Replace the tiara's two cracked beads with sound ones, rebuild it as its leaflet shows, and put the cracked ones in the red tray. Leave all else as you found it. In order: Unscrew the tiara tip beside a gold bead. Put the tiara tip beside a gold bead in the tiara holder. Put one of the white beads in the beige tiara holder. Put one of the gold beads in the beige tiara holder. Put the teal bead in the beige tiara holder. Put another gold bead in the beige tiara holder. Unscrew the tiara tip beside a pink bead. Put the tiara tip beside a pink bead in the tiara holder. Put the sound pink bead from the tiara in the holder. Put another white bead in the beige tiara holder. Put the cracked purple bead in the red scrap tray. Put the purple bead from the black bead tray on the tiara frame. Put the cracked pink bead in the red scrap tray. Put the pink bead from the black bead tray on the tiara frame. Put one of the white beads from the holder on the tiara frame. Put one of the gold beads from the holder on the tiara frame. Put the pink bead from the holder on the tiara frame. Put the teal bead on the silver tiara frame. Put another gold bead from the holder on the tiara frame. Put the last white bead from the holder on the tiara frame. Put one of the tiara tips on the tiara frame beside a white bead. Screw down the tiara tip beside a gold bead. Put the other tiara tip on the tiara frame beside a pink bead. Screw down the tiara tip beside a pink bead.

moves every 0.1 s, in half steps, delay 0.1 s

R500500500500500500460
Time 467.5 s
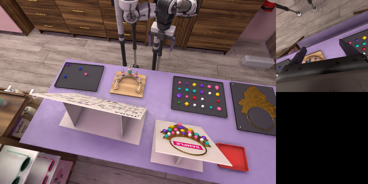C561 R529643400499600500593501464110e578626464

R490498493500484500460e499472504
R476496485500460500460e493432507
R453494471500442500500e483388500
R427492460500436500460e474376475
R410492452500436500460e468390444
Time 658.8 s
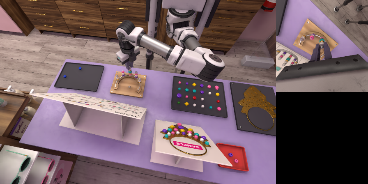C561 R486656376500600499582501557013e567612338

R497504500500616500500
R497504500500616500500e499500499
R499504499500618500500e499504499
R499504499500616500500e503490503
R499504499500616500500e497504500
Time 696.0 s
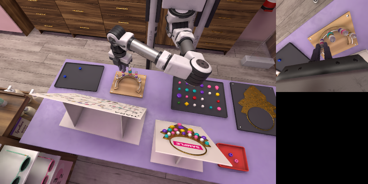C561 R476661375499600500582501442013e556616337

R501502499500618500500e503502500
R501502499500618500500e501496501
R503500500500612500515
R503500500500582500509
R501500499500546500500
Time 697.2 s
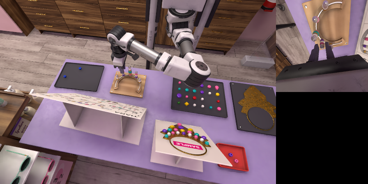C561 R476661375500600500482500402022e556619336

R499500501500410500500
R499500501500388500500
R499500499501388501500
R499500499500386500500
R499500499500386500500
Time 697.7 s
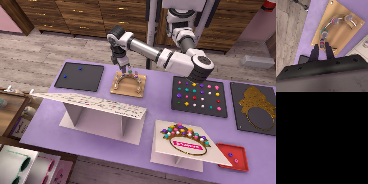C561 R476661374499600500557501418022e557613337

R500500500500386500500
R500500500500386500500
R500500500500388500500
R499498501501388501500
R500498500501386501500e506488506
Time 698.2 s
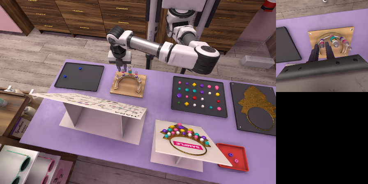C561 R476661374500600499600500503022e559603340

R503500500500386500500e503500500
R503500500500386500500e501512496
R501500501500388500500
R500500503500388500500e500506497
R500500500500386500500e500500500
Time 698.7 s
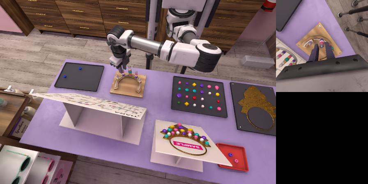C561 R476661375500600500551500586022e560601341

R500500500500386500500e499506499
R501500499500386500500e501498501
R500500500500388500500e501496501
R499500499500386500500e497502500
R499500499500386500500
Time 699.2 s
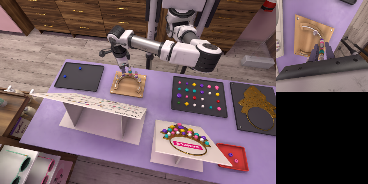C561 R476661375501600500456500590022e560601341

R500500500500386500500e499504499
R500500500500388500500e500500500
R499500501500388500500e497514494
R500500500500386500500e499498501
R500500500500386500500e499490504
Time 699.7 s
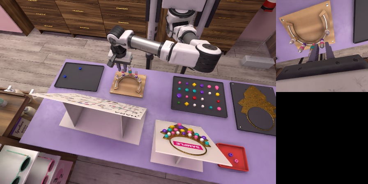C561 R476661375500600501401500511022e560601341

R501500499500386500500e500496503
R500500500500392500478e500492503
R500500500500422500500
R500498500500454500500
R499498501500480500500
